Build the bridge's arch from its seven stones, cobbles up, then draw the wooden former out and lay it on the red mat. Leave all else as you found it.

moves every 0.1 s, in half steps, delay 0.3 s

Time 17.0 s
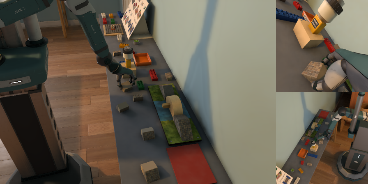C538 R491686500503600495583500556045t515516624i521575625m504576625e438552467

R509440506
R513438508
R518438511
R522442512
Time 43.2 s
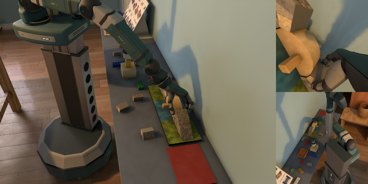C538 R554675437510582444599500517047t515515625i521576626m504577625e457578491

Rt500495500i500506500
hold
R499492503
R497480504t500501500
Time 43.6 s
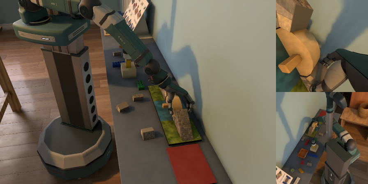C538 R554675437510582444599500517065t515507625i521587626m504586626e457578491

R493462510
R489448514500498500500
R479442521
R470444525
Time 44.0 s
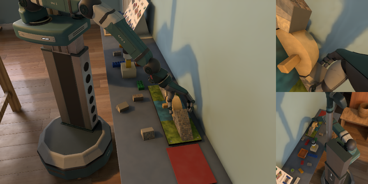C538 R554674437510582444599500517067t515505625i521588626m504588625e457576491

R459452530
R451464532
R443476533
R440482532
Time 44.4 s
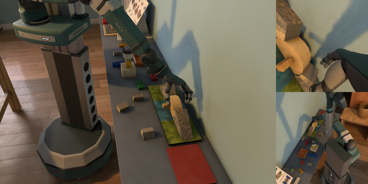C538 R550663441511582444598500518067t515506625i521588626m504588625e455561493

R437488531
R436494532501500502500
R435498531
R435500531
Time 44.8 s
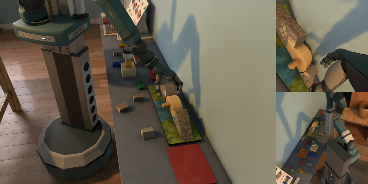C538 R539657448511582444598499519067t515506625i521588626m504588625e451547496

R434500529
R436502528
R445502524
R455504521
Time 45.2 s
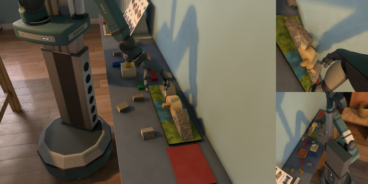C538 R526656455511582444598500519067t515506625i521588626m504588625e447538498

R468502513
R479504508
R490502502
R496500502
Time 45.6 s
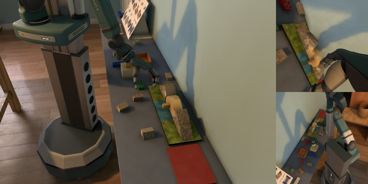C538 R514656460511582444598500519067t515506625i521588626m504588625e444533499

hold
hold
hold
B506500504
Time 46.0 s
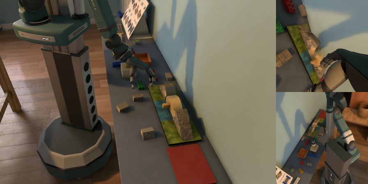C538 R512657461510582444598500518067t515506625i521588626m504588625e444532499

B518500511
B531500518
B543501524
R499500498 B553501530
B560502535
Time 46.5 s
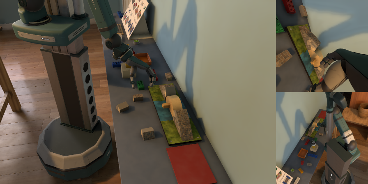C538 R512656461511582444598500520067t515506625i521588626m504588625e444532498

B565502538
R500500500 B567502540
B567502539
B564502538
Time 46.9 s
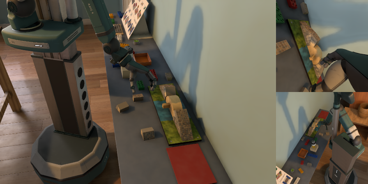C538 R512656452516582445596500528067t515506625i521588626m504588625e441532483

B558502534
B548502529
B537501522
B525501513
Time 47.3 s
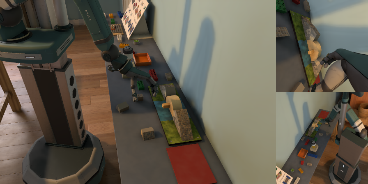C538 R514656442521582447593500537067t515506625i521588626m504588625e440532463

R500500500 B513500506
hold
hold
R498498500
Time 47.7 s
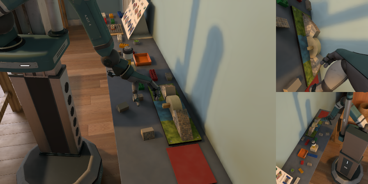C538 R516657434525582449589500545067t515506625i521588626m504588625e441532452

hold
hold
hold
R489500510
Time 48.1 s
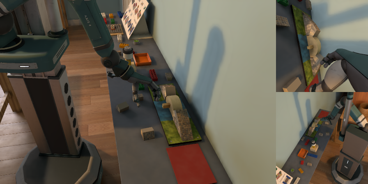C538 R516657433525582449589500545067t515506625i521588626m504588625e441532451

R479500520502498500500
R461500535502496502500
R449502547504496501500
R440508556504494501500
